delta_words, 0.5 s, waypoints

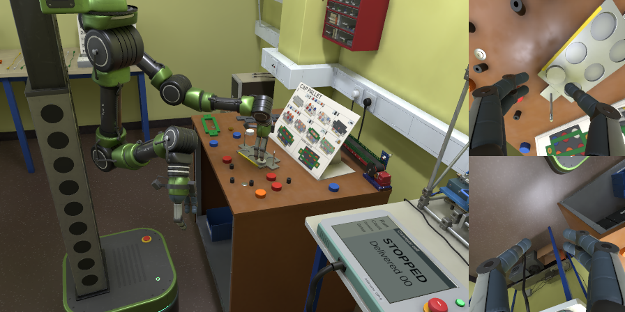R -113 710 850, 14 99 6, 20 -9 98, 50, tips 0 -34 146, 12 33 146, -12 33 146. L 143 758 1333, -2 100 -4, 31 4 95, 56, tips 0 37 145, 12 -36 147, -12 -36 147. Base. Camera 826, 2 50 86, 100 -4 0

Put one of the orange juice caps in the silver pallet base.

R right 0 tipaway 0t500500500i500500500m500500500 L left 13 up 6 near 117 cw 36 open 1t500500500i500499500m500499500
